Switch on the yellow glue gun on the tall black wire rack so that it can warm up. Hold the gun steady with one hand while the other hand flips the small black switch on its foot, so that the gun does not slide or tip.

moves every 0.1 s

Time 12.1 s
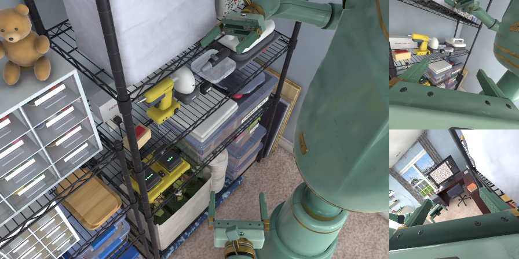C553 R518657433438507422429536560110e623667479 L529706356504506600600496496110e591678277

hold
R500501500 L500501500
R500504500e500503502 L500504500e498503497
R500508500e500507503 L500508500e497507495
R500513500e500511503 L500513500e498511495
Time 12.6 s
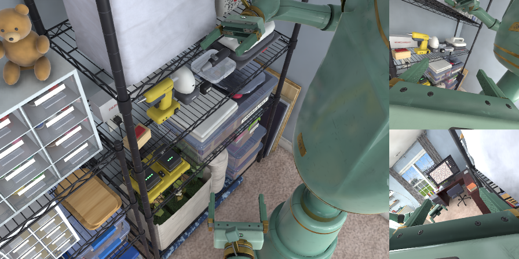C553 R518660433437507422429536560110e623669480 L529709356504506600600496496110e590680276

R500516500e500515502 L500517500e498515496
R501521500e501518502 L500521499e498518496
R500524500e501520501 L500524500e497520497
R500526500e501521500 L500526500e497520499
R500525500e501520500 L500524500e498520499
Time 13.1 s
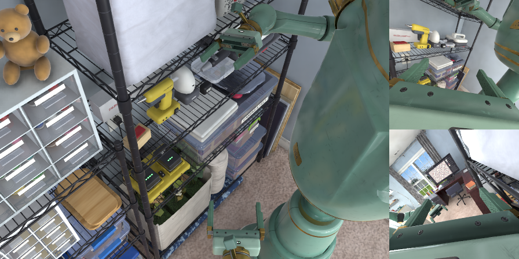C553 R518672433438507422429536560110e624678480 L529721356504506600600496496110e589689275

R500522500e500520501 L501521500e499520498
R500520500e500520501 L501520500e499520498
R500520500e500520501 L500521500e499520498
R500521500e500520501 L500522500e498520498
R500521500e500520501 L500521500e499520498
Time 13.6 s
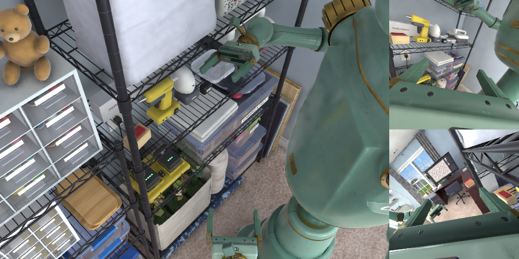C553 R518684433438506422429536560110e624689481 L529733356504506600600496496110e588700274

R500521500e500520501 L500521500e499520498
R501520500e500519501 L500520500e499520498
R501521500e500520500 L500521500e499520499
R500521500e500520500 L500520500e499520499
R500520500e500519501 L500520500e499520498
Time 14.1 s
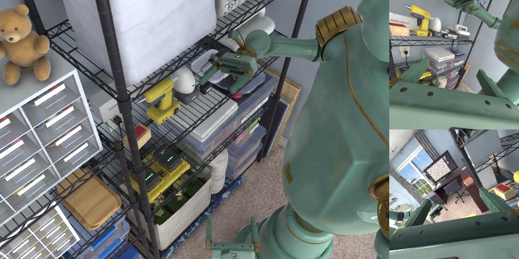C553 R518695433437506422429536560110e624700481 L529744356504506600600496496110e587711273

R500521499e500519501 L500521500e499520498
R500521499e500520500 L500520499e499520498
R500521500e500520500 L500521499e499520498
R500519500e500519501 L500520500e499520498
R500520500e500519500 L500520500e499520498
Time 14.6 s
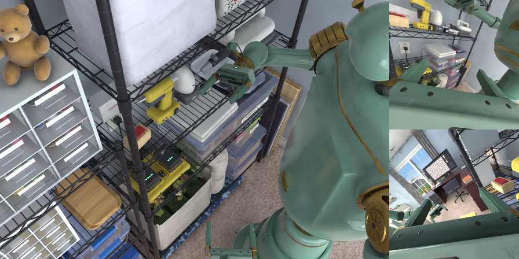C553 R518706433438506422429536560110e624710481 L529755356504506600600496496110e587722272

R500520500e500519500 L500520500e499520498
R500520500e500519500 L501520500e499520498
R500521500e500519499 L501521500e499520498
R500521500e500519499 L500521500e499520498
R500520500e500519499 L500520500e498520498
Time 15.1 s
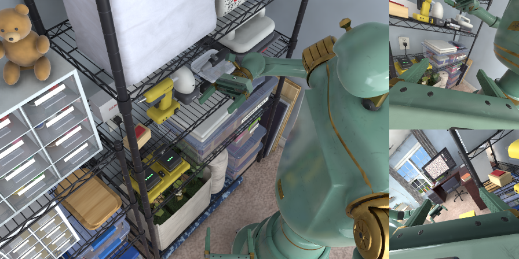C553 R518717433438507422429536560110e624720481 L529766356504506600600496496110e586732271

R500519500e500519499 L500519500e499520497
R501520500e500519499 L500520500e498520497
R501519500e500519500 L500519500e498520497
R500516500e500518501 L500516500e499519495
R500511500e500514501 L500512500e499514496
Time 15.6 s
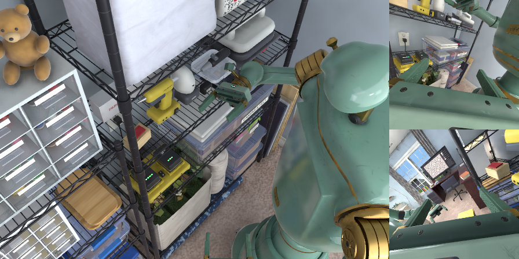C553 R518727433437507422429536560110e624730481 L529776356504506600600496496110e585743269

R501507500e500508500 L500507500e499508497
hold
hold
hold
hold
R497503502501502499486 L494495510499499506497
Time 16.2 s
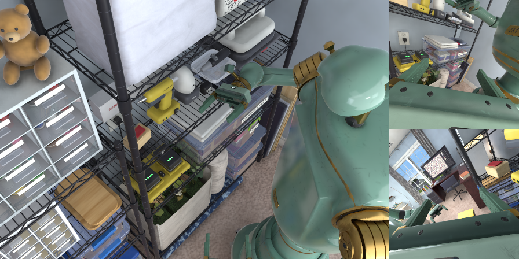C553 R519728433438506422429536560110e624732481 L529777356504506600600496496110e585745268

R496506504501504498473 L486489521498498512494
R495507506501506498500 L481485529497498515500
R494508507502507498486 L479483532496497517496
R494508507503507498500 L478481532496497518500
R495507507502507497487 L477481532496497518497
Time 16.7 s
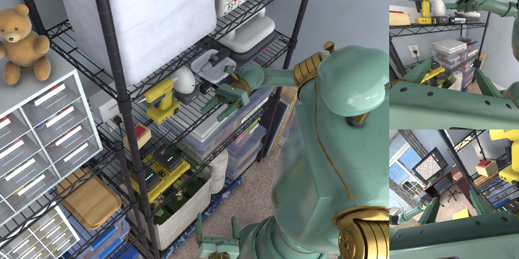C553 R516732436430511429437536568069e625732480 L520769370498512599597523500100e579748275

R495507507502508497500 L477481533496496518500
R495507507502508498486 L478480533497496518497
R495507507502507498500 L478479533497496519500
R495508508502507498487 L478480532497496518497
R495508508502507498500 L478480532497496518500
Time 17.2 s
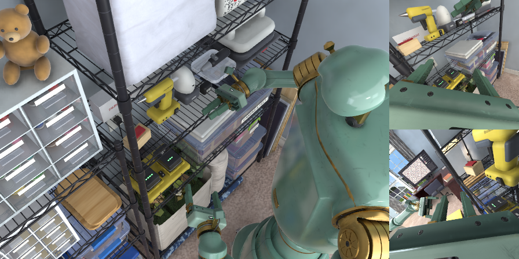C553 R513736440422517440448537577029e627731480 L508758388487515598584554503091e568750285

R495508508502508497486 L478480532496496518497
R495507507502508497500 L478480532496496518500
R495507507502507498485 L478480532497496518496
R496507507502507498500 L478480532497495518500e483500529
R496507508502507498500 L479480532497495518500e484499531
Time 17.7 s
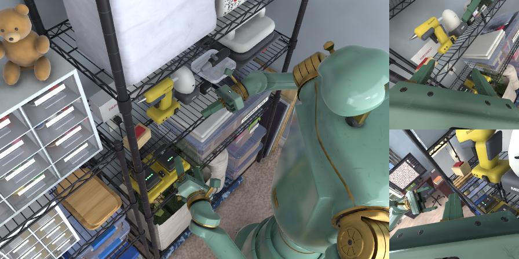C553 R510740444415522452461536585000e628731479 L496747405475513596561579505084e557750298

R496507508502507498500 L479480531496496518500e484497530
R495507508502507498500e500506492 L479480531496496518500
R495507507502507498500e500508490 L479480531496496518500
R496507507502508498500e500511486 L480479531496495518500
R496507507502508497500 L480479530496495518500
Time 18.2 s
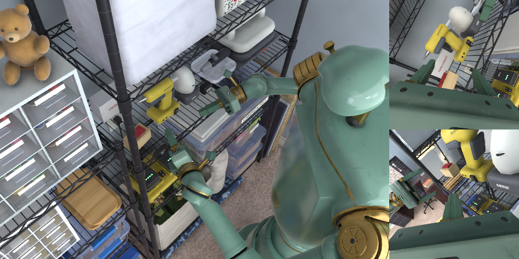C553 R507744448411527464474534590000e628735474 L485736422464509593531595503084e548747315

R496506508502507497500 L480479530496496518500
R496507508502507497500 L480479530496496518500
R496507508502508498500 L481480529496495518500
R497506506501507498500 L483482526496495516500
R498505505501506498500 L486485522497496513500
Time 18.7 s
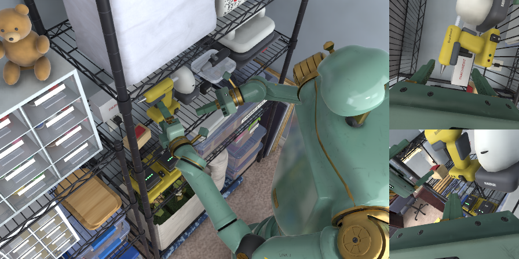C553 R505747452408532477488532594000e627742465 L475725438455501589499600498084e541739331

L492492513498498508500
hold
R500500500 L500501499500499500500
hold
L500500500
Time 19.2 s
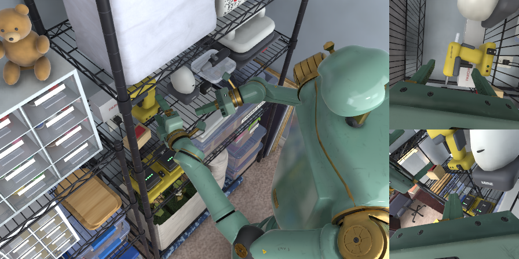C553 R505748453408533480491531594000e626743463 L473723441453499588492600497084e540737334

hold
hold
R495488502498498500514 L500500500502504496483
R489475506495496501511 L499501500504508492466
R484465509494494501500 L497503498504509487500
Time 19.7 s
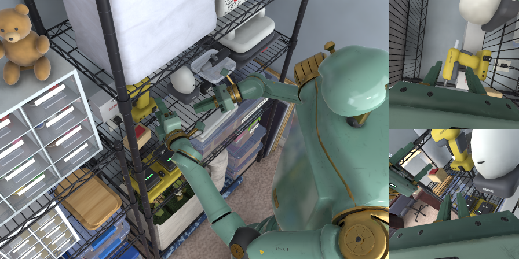C553 R502743454408532476488534593011e623743468 L473723442458499591498600500050e535733331

R482460510493494500506 L497502496503507484482
R483457510492493500500 L500500496502505483500
R483458511492493501505 L503499497501503482483
R483460512492493501500 L503499498500501481500
R482463512493493501506 L503499498499500481485
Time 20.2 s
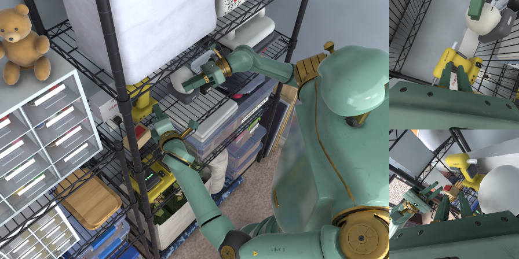C553 R493722460412527461476547585022e607737486 L473724440467508594530595502015e530728327

R482468512493493501500 L504498498498498482500
R483474512493494501500 L505497498498497483500
R490484508 L503499499499498489500
R497494503499499500500
hold
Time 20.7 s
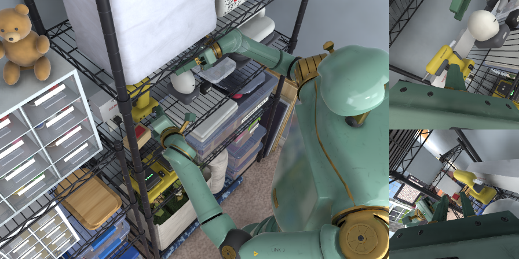C553 R486711465416523451469554578028e596733493 L475723440467518593551586501000e530728328

hold
L501499500
hold
Re499501502 L500499499e498503500
R500499499e498504504 L500499499e496506500
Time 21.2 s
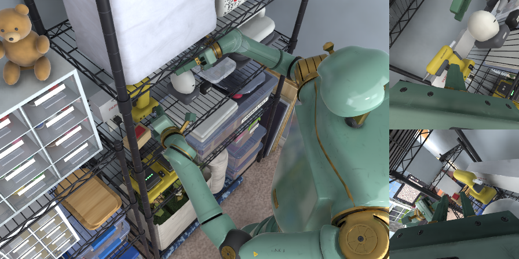C553 R486712465416523451469554578028e596733493 L475723439467518593551586501000e530729328

R500498500e496507505 L500499500e495509500
Re495509505 Le494511501
Re494510506 Le492513501
R501498499e493511507 L501497500e491514501
Re492512507 Le491515501
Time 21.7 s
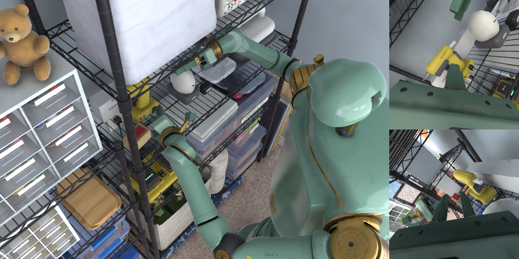C553 R486711465416523451469554579028e593737496 L475723439467518593551586501000e526735328

Re492512507 L500498500e490514501
R500499500499500501500e491512507 Le490514501
Re491512507 Le490514502
Re490512506 Le490514502
Re490511506 Le490513502
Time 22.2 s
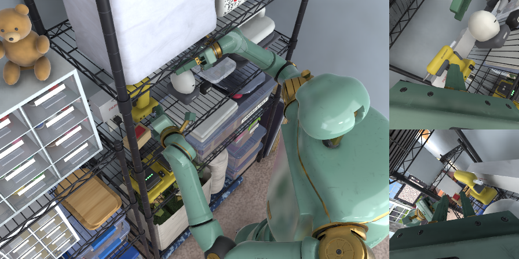C553 R486711465416523451469554578028e588744500 L475723439467518593551586501000e521743329

Re491509506 L501500500e491511502
Re493507505 Le492509502
R501500499e494506503 L500500500e494507502
Re496505502 Le496505501
hold
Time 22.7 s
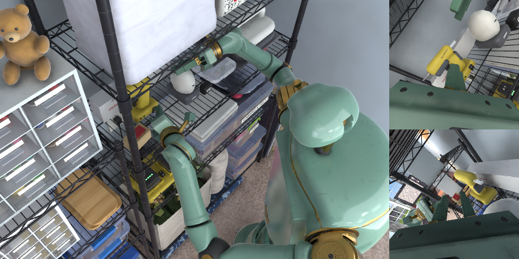C553 R486712465416523451469554578028e585747502 L474723439467518593551586501000e517747329

hold
hold
hold
hold
R492498499499498499510 L502504503499499498500
R483496499498496499520 L504509506498498495500
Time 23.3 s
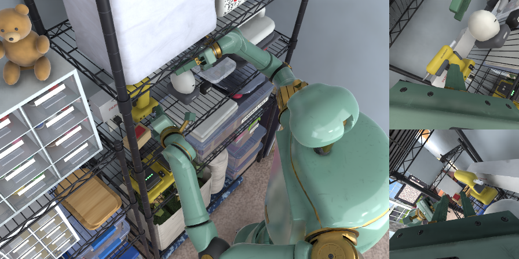C553 R485711464416523450468555577038e584747503 L475723440467519593552586501000e517747330

R469495500497492499500 L504516510496497492500e500499508
R460496500498488499510 L505522513495495489500e498495508
R459501503501486500500 L505525513495495488500e498493507
R465505505505487501510 L505526511496495488500e498493506
R474509504510489503500e477473505 L505527509496495489500e498494505
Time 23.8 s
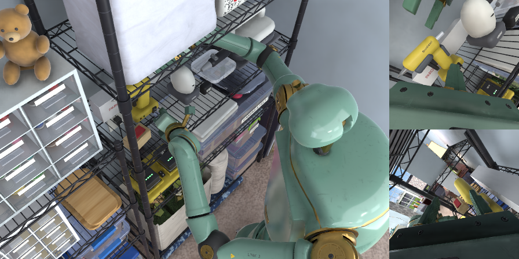C553 R466711465429524434454555569068e569731509 L477735446465533588567574499000e517745334

R482510502512491505510 L505526508495496490500e498494506
R490509500511493504500 L504521506496497492500e499494505
R495506500508496503500 L503514504498498494500e499495503
R499503500
L501502500
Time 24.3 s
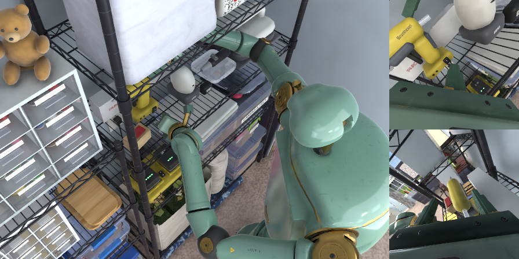C553 R461715466435531430443541571078e563725509 L479745449466542584576565499000e516743336

hold
hold
L501499500
hold
R501499499 L501498500
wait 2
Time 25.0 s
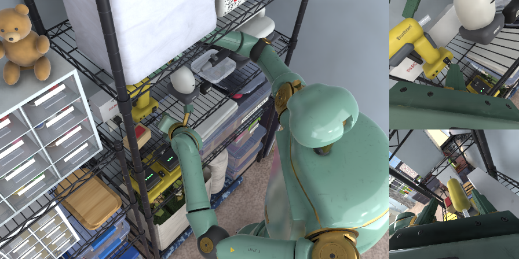C553 R461715465435531430443541571078e564725509 L479744449466542584576565499000e516743336

hold
R499502498504498501505
R498506496508497503500
R497510495512495504497
R496513493514494504500
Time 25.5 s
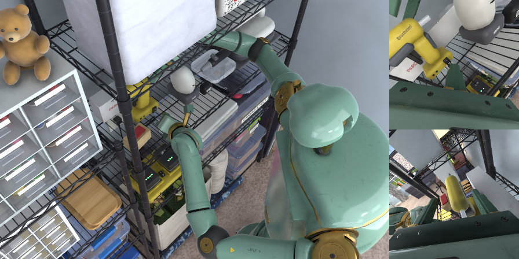C553 R460719464438537431437529572080e562725509 L479744449466542584576565499000e516743336

R494513493516494505500
R494513492516493505494
R494513492516493505500
R494513492515494505494
R494510493511496503500
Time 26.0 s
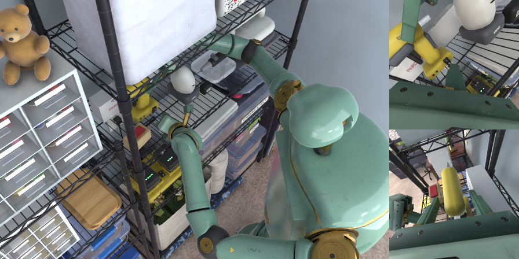C553 R456726460442550436427503569068e555725507 L479744449466542584576565499000e516743336

R496506495506498501500
R498503497502499501500
hold
R501500500500500500500
R501499500500500500460
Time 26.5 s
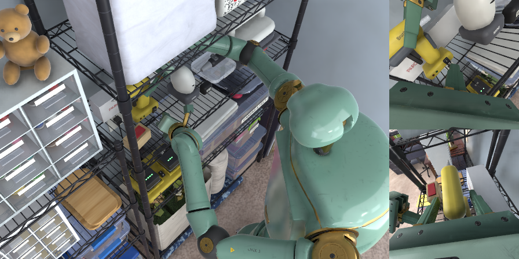C553 R455727459442552437426500568065e553726506 L479744449466542584576565499000e516743336

R501499500500500500460
R500499500500500500460
R500500500500500500490
R500500499500500500490
R500500499500500500490
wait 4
L495503508e499493507
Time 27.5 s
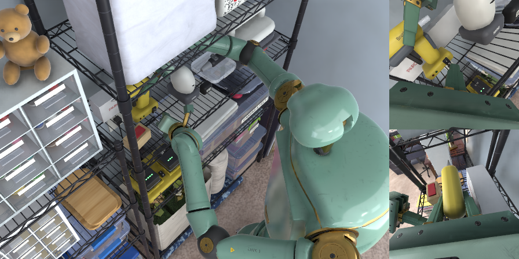C553 R455727459442552437426500568040e553726506 L479744449466542584576565499000e516743336

L490507516e498486514
L487508520e499483518
L487507519e500484519
L489504514e501486516
L492502509e501489511
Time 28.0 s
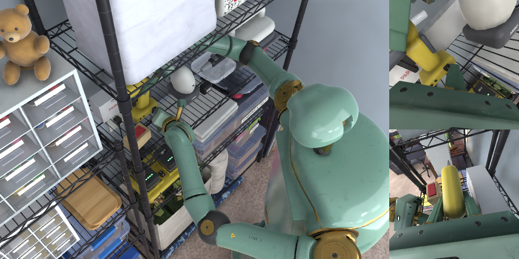C553 R455727459442552437426500568040e553726506 L473748459466542584576565498000e516735345

L494500507e500490509
L494499505e500491507
L496500503e500494505
L499500501
L504500496
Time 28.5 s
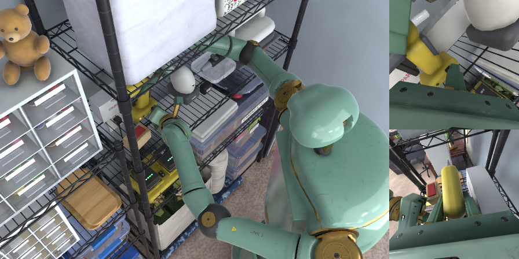C553 R455727459442552437426500568040e553726506 L471748461466542584576565498000e516732347

L509499490
L513496484
L514492480
L515491479
L514491480
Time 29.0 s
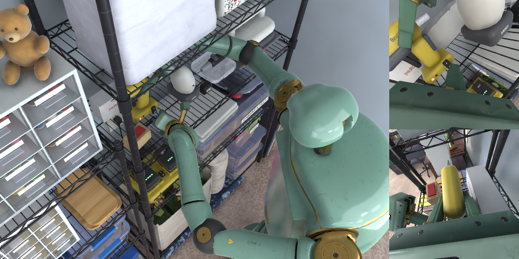C553 R455727459442552437426500568040e553726506 L477746452466542584576565499000e513735336

L509494488
hold
L501500500
hold
hold
L501499499
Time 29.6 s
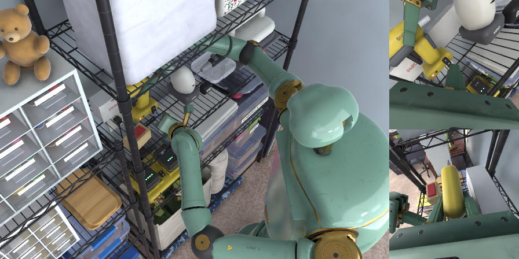C553 R455727459442552437426500568040e553726506 L479745449466542584576565498000e512735333

R501500499500500500538
hold
hold
hold
R502497501499500500500 L501499499
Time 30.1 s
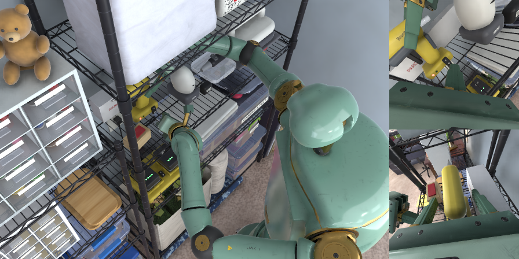C553 R455727459442552437426500568078e553726506 L479744449466542584576565498000e512735333

R504495503498501499500 L502499498
R506491505494503498500 L505497494
R507488507488505497500 L509496489500499499500
R508486508485506495500 L512495485501499499500
R508485508484507495500 L512494485501499498500
